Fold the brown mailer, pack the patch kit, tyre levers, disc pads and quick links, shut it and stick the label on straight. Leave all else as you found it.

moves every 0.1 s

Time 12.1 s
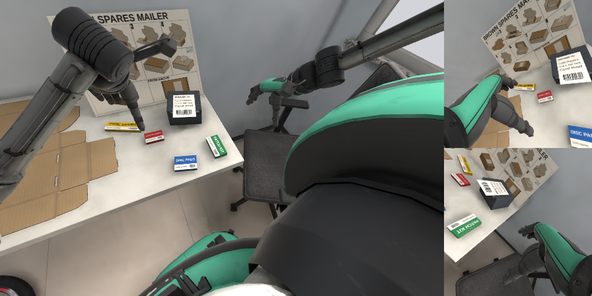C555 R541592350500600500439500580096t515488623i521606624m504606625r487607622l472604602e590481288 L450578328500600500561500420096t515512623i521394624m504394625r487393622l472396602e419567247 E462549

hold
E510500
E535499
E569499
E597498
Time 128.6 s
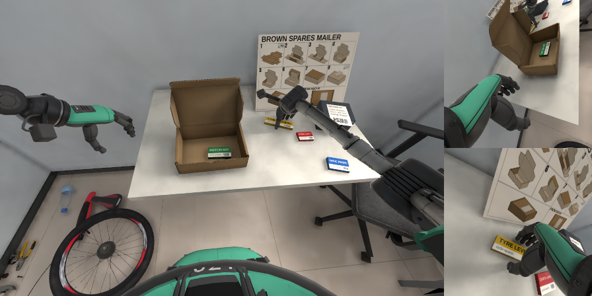C554 R563629379501600501544498590053t515512624i521581626m504580625r487580621l472582609e590575279 L425596327500600500431500428070t515496624i521410625m504411625r487410622l473410609e381570235 E495548

Rt500504500i500495500m500495500r500495500l500495500
Rt500504500i500495500m500495500r500495500l500495500
R500500500t500504500i500494500m500495500r500495500l500495500
Rt500504500i500494500m500495500r500496500l500495500
Rt500504500i500494500m500495500r500495500l500495500
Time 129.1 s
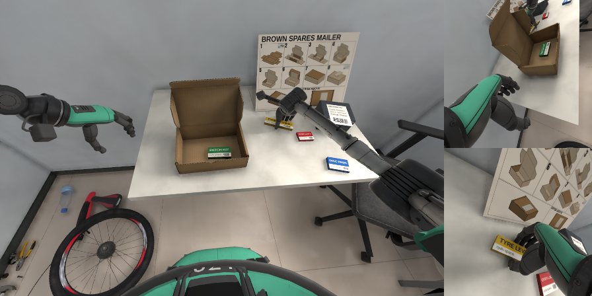C554 R563630379501600502544498590039t515518624i521572626m504572625r487573621l472574609e589576279 L425596327500600500431500428070t515496624i521410625m504411625r487410622l473410609e381570235 E495548

Rt500504500i500494500m500495500r500496500l500495500
Rt500505500i500494500m500495500r500496500l500495500
Rt500500499i500493500m500499500r500501500l500495500
Rt500503499i500498499m500499499r501500500l500494500
Rt500511498i500496498m500498499r500499500
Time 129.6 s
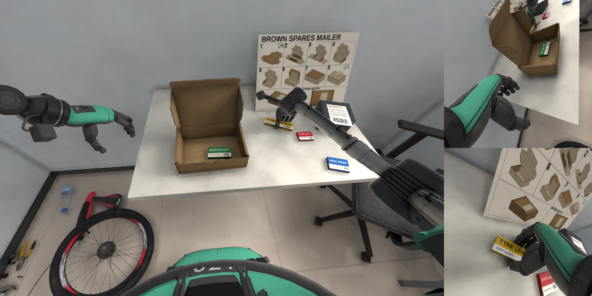C554 R563630379501600502544498590034t515519624i521566626m504569625r488571621l472566609e589576279 L425596327500600500431500428070t515496624i521410625m504411625r487410622l473410609e381570235 E495548

Rt501518497i499493498m500496499
R500497500t501519497i499491498m500495499r500498500
R500489499t501518496i499490497
R500470498i500489497m501493498r500497499l500499500
R499458492500497500500
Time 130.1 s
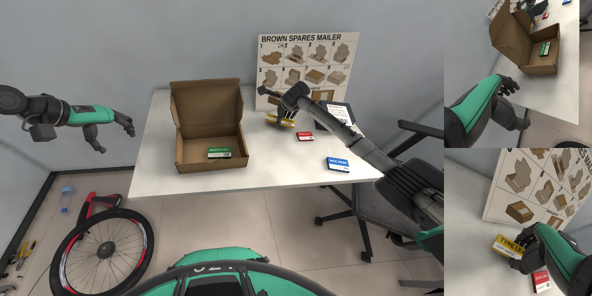C554 R562622378501600502544498590031t516521624i521567626m504568625r487569621l472564609e591575279 L425596327500600500431500428070t515496624i521410625m504411625r487410622l473410609e381570235 E495548

R495458480500492500500
R490466464500485500500
R485474448500479500500e539486471
R480480438499475500500e541481467
R473484436499473500500
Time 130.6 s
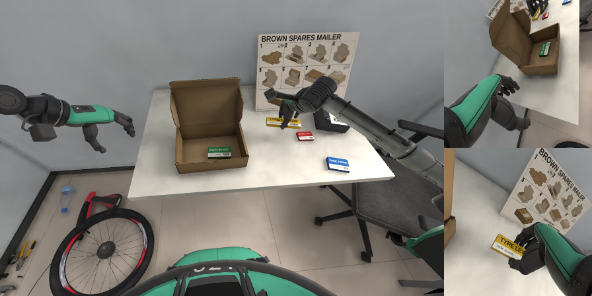C554 R555607355501600503512497599031t516521624i521567626m504568625r487569621l472563609e607568267 L425596327500600500431500428070t515496624i521410625m504411625r487410622l473410609e381570235 E495548

R465488441499473500500
R457494450499475500500
R449498459498480500500
R442499468498488501500
R437499478499497501500
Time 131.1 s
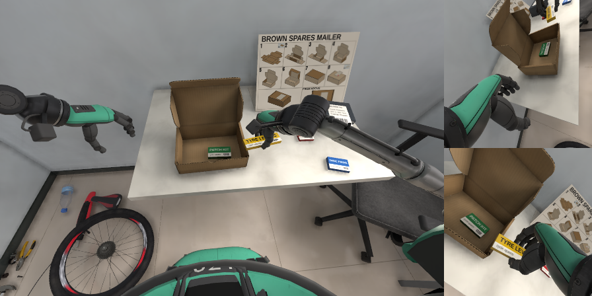C554 R529604333500600502478498598031t516521624i521567626m504568625r487569621l472563609e609568263 L425596327500600500431500428070t515496624i521410625m504411625r487410622l473410609e381570235 E495548

R433500488500507500500
R434503499500513500500e434531535
R441509512500515500500t499518496m500494498r501498500e435521531
R456520521500512500500
R474536519500508500500
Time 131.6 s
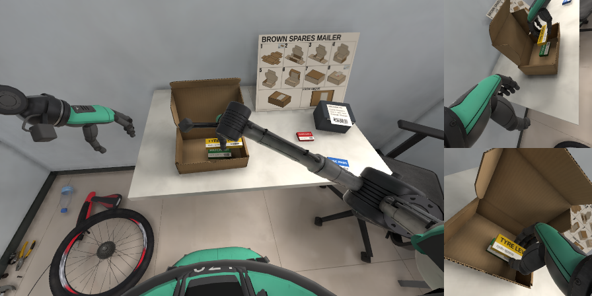C554 R500611338501600501499499600031t515521624i521567626m504568625r488569622l472563609e579582278 L425596327500600500431500428070t515496624i521410625m504411625r487410622l473410609e382570235 E495548

R489544513
R497539506
R501526502
R502513500
hold
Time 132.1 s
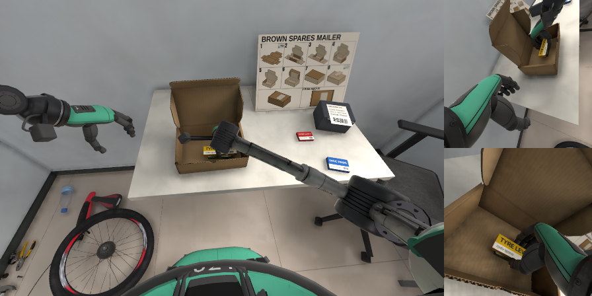C554 R498625340500600502501498600031t515521624i521567626m504568625r488569622l472563609e575586276 L425596327500600500431500428070t515496624i521410625m504411625r487410622l473410609e382570235 E495548

hold
R500500500
Rt500511498i500494499m500496499r500499500
Rt500502500i500499500m500499500
Rt500499500i500501500m500501500r500501500l500501500
Rt500499500i500501500m500502500r500502500l500502500
Rt500499500i500502500m500502500r500503500l500503500
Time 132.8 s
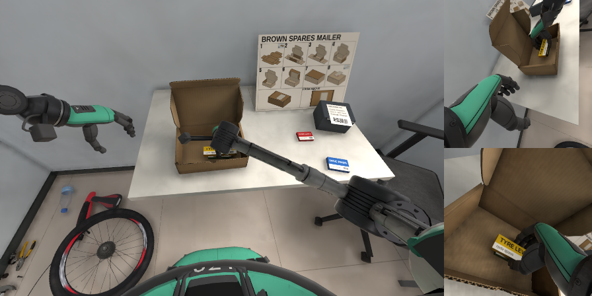C554 R498625340500600502501498600035t515519625i521569626m504570626r488571622l472565609e575586276 L425596327500600500431500428070t515496624i521410625m504411625r487410622l473410609e382570235 E495548

Rt500498500i500503500m500503500r500503500l500503500
Rt500493500i500509500m500508500r500507500l500510500
Rt500489500i500514500m500512500r500511500l499519500
Rt500486500i500516500m500515500r500514500l500519500
Rt500485499i500517499m500516499r500517500l501516498
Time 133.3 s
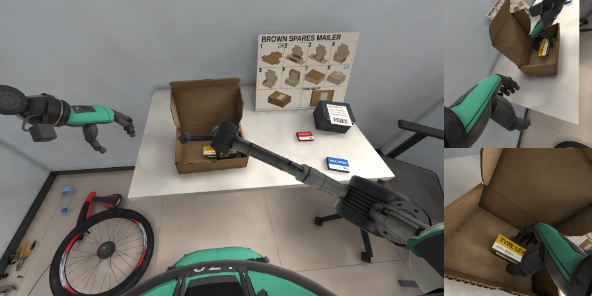C554 R498625340500600502501498600065t515506625i521586626m504586626r488586622l471587610e575586276 L425596327500600500431500428070t515496624i521410625m504411625r487410622l473410609e382570235 E495548

Rt500484499i500516499m500517499r500516500l501513496
Rt500487499i500513499m500514499r500512499l501511496
Rt500493500m500508500r500508499l500508497
Rr500504500l500505498
hold
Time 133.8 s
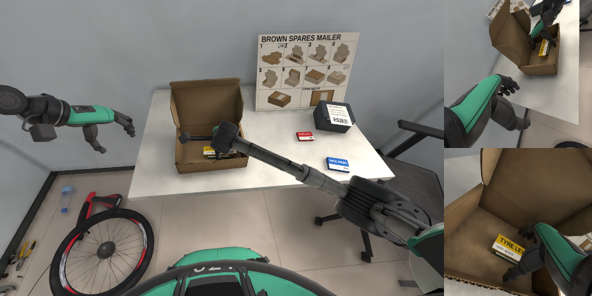C554 R498625340500600502501498600096t515491624i521602625m504602625r488603622l472601604e575586276 L425596327500600500431500428070t515496624i521410625m504411625r487410622l473410609e382570235 E495548

hold
hold
hold
R500490499
R500465497e502491510
R506448492500497500500
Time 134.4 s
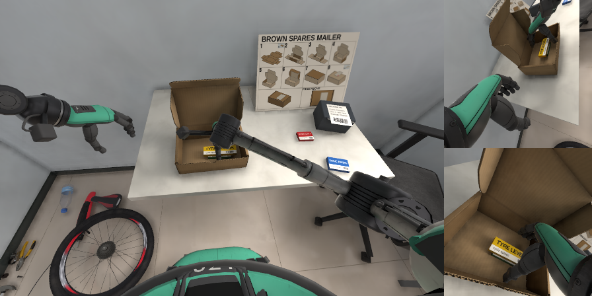C554 R498616339500600502500498600096t515491624i521602625m504602625r488603622l472601604e575585278 L425596327500600500431500428070t515496624i521410625m504411625r487410622l473410609e382570235 E495548

R519452482500489500500
R534468476500481500500
R549483479499474500500
R559493487499470500500
R565499496499470500500
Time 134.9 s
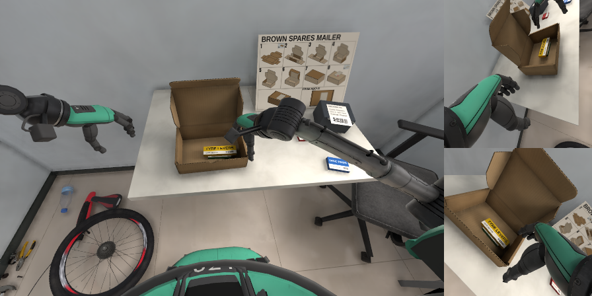C554 R521604330500600502460498592096t515491624i521602625m504602625r488603622l472601604e601574269 L425596327500600500431500428070t515496624i521410625m504411625r487410622l473410609e381570235 E495548

R566502502499471500500
R567504502499474500500
R567505500500477501500
R568506497500480501500
R569506496500481500500
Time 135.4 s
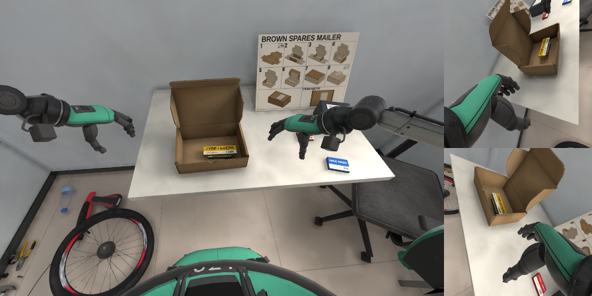C554 R555607329499600501425499567096t515491624i521602625m504602625r488603622l472601604e623545250 L425596327500600500431500428070t515496624i521410625m504411625r487410622l473410609e381570235 E495548

R568507496500482500500
R567507496500482500500
R568507495499481500500
R567508495499482500500
R563512496500483500500
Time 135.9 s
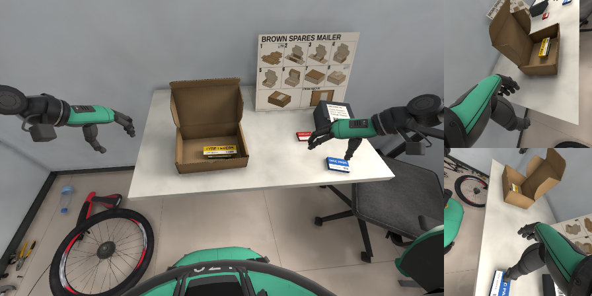C554 R590611326499600501408498539096t515491624i521602625m504602625r488603622l472601604e626531243 L425596327500600500431500428070t515496624i521410625m504411625r487410622l473410609e381570235 E495548

R554519497500486500500
R538530499499491500500
R523533500499496499500
R510521500
hold
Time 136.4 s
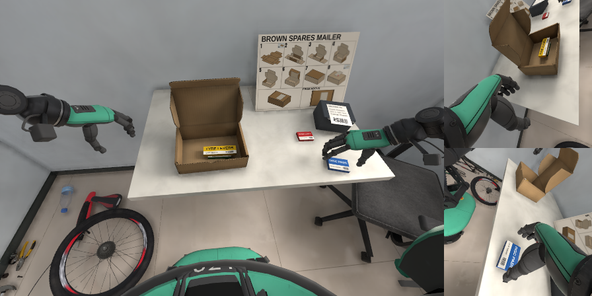C554 R604623326498600501404498528096t515491624i521602625m504602625r488603622l472601604e625541246 L425596327500600500431500428070t515496624i521410625m504411625r487410622l473410609e381570235 E495548

hold
hold
hold
R501510498t500505500i500494500m500495500r500496500l500498501 L500500500
R502519497t500506500i500493500
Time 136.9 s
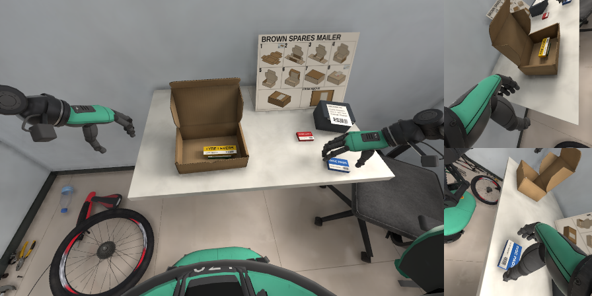C554 R605625325499600501404499528089t515494624i521598625m504599625r488600622l472600604e625542246 L425596327500600500431500428070t515496624i521410625m504411625r487410622l473410609e381570235 E495548

R501519497t500505500i500494500m500495500r500496500
R501512498t500505500i500493500m500495500r500496500
R500505499t500506500i500493500m500495500r500496500
Rt500506500i500493500m500495500r500495500
Rt500505500i500493500m500495500r500495500
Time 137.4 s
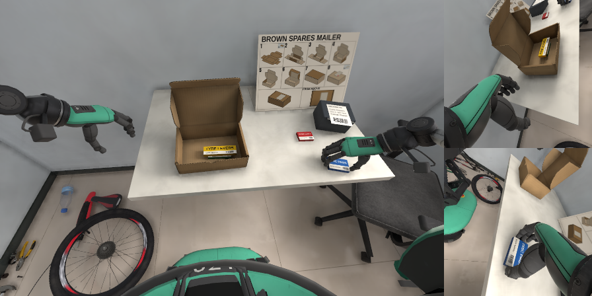C554 R605630325499600501404499528072t515503624i521587625m504591625r488593622l472600605e624545247 L425596327500600500431500428070t515496624i521410625m504411625r487410622l473410609e381570235 E495548

Rt500506500i500493500m500495500r500495500
Rt500501500i500499500m500495500r500495500
R500498500m500495500r500495500l500503499
R500494500m500495500r500495500
R499478500t500506500i500496500m499500500r500493500l500501499
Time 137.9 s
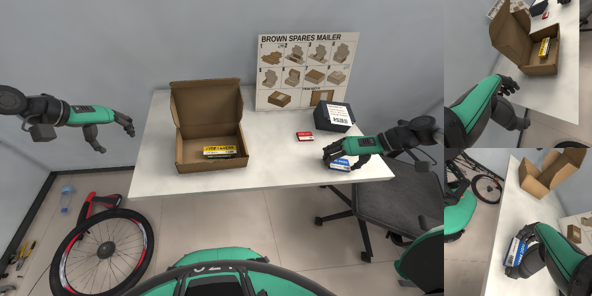C554 R605628325499600500404499528068t516502624i521585625m504585625r488586622l473601604e624544247 L424596327500600500431500428070t515496624i521410625m504411625r487410622l473410609e381570235 E495548

R497462500500501500500t500514500i499493500m500499500l500499501
R486460501500504500500t500521500i499491500m500498500r500499500l500498501
R471468502500508500500t500521500i500491500m501497500r500499500
R453479505500512500500t499520499i500489499m501495499l500501500
R440487507500515500500
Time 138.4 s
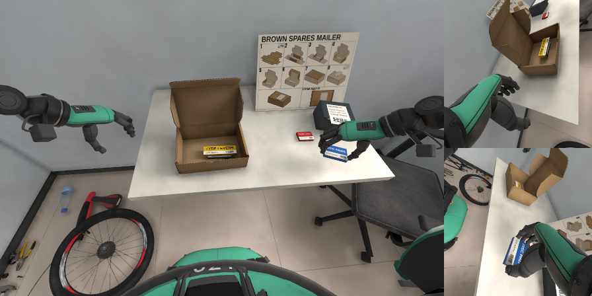C554 R590612326500600501409500541065t516505625i521585625m504586625r487587622l473599605e626532244 L425596327500600500431500428070t515496624i521410625m504411625r487410622l473410609e381570235 E495548

R433491507500517501500
R431491506500517501500i500489500l500499501
R431490505500517501500
R431490505500517501500e492533518
R431489506501517500500e487540524
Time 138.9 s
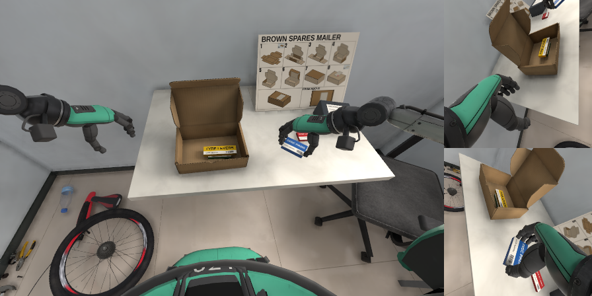C554 R554607330500600500425500566065t515505624i521585625m504586625r488587622l473598606e624542248 L425596327500600500431500428070t515496624i521410625m504411625r487410622l473410609e381570235 E495548

R431490507501518500500l500502499
R432493504501519500500
R432495501501519500500
R432498498501520500500
R432500496500521500500l499502499
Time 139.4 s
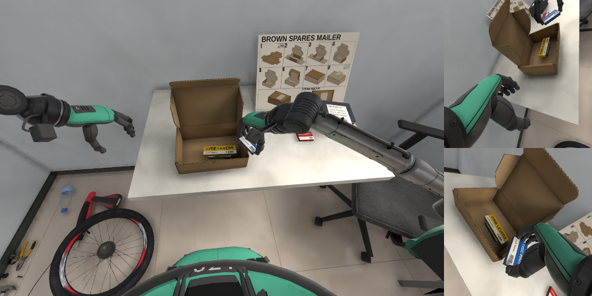C554 R519604331500600501452499588065t515505624i521585625m505586625r488587622l473600605e607568266 L424596327500600500431500428070t515496624i521410625m504411625r487410622l473410609e381570235 E495548

R432503498500521500500
R433506502500521500500
R433508506500520500500m499495500l500502499
R434509509500520499500e424511523
R444516509500517499500e435505515
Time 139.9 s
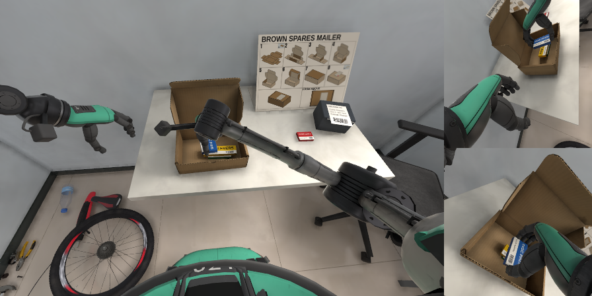C554 R484607335500600501487499599065t515505624i521585626m504586626r487587622l472603603e569583282 L425596327500600500431500428070t515496624i521410625m504411625r487410622l473410609e382570235 E495548

R457525508500513499500e451504505
R476539506500507500500e473507495
R491548505500503500500e491509491
R500545503
R502533501
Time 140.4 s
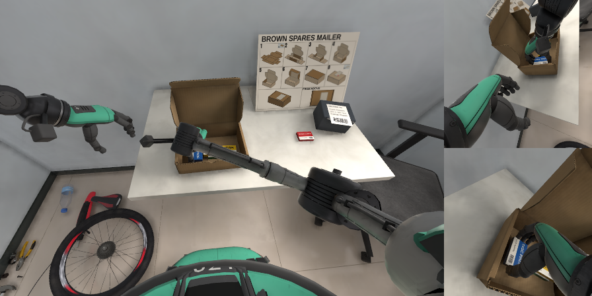C554 R474626338500600501497499600065t515505624i521585626m504586626r487586622l472603603e555586282 L425596327500600500431500428070t515496624i521410625m504411625r487410622l473410609e381570235 E495548

R501518500
R501507499
hold
hold
Rt500514499i499491499m500496499
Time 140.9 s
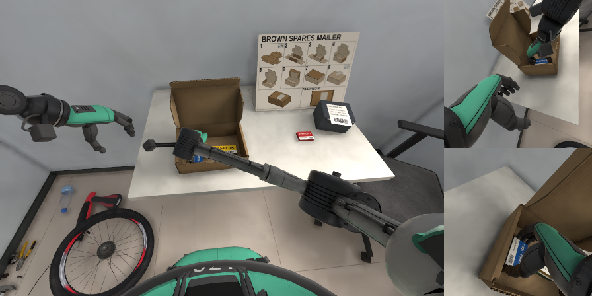C554 R475629338500600502496498600066t515505624i521585625m504586625r487587622l472603603e555587280 L425596327500600500431500428070t515496624i521410625m504411625r487410622l473410609e381570235 E495548

Rt500505500i500497500m500499500r500499500
Rt500499500i500501500m500501500r500501500
Rt500499500i500502500m500502500r500502500l500501499
Rt500499500i500502500m500502500r500502500
Rt500498500i500502500m500502500r500502500
Rt500495500i500507500m500506500r500506500
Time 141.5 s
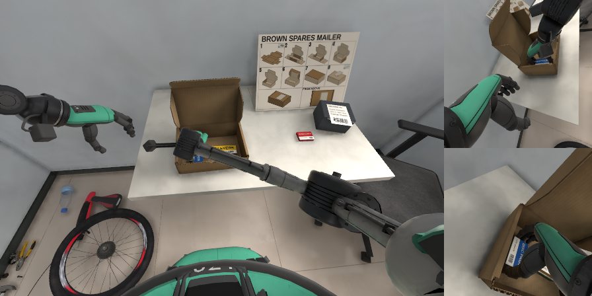C554 R475629338500600501496499600072t515502624i521588625m504589625r487590622l472601604e556587280 L425596327500600500431500428070t515496624i521410625m504411625r487410622l473410609e381570235 E495548

Rt500493500i500509500m500509500r500509500
Rt500495500i500507500m500507500r500507500
hold
Ri500501500
hold
R500495500
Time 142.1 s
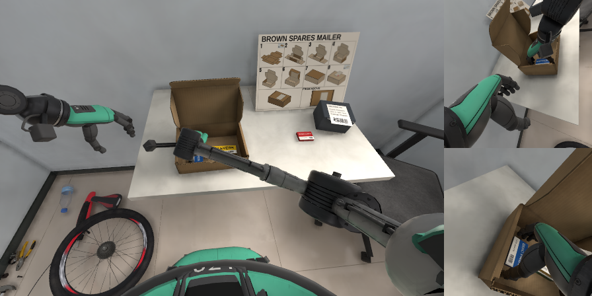C554 R475629338500600501497499600086t515496624i521597625m503597626r487598622l473601604e556587280 L425596327500600500431500428070t515496624i521410625m504411625r487410622l473410609e381570235 E495548

R500472498
R502449496l499502499
R512445494500498500500l500501499e510489511
R525456491500496500500l499500500e523491507
R543472489500494500500l500499500e542495497
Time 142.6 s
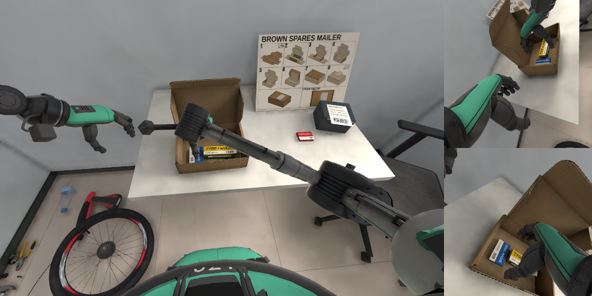C554 R482607335499600502493498600086t515496624i521597625m503598626r487598622l472599605e561583284 L425596327500600500431500428070t515496624i521410625m504411625r487410622l473410609e382570235 E495548

R558486487499492500500l499500500e558497487
R565493487499491499500l500499500e567494479
R567495489500491499500e569488474
R567497494500491500500e569479469
R567500500499491500500l499503499e566471466
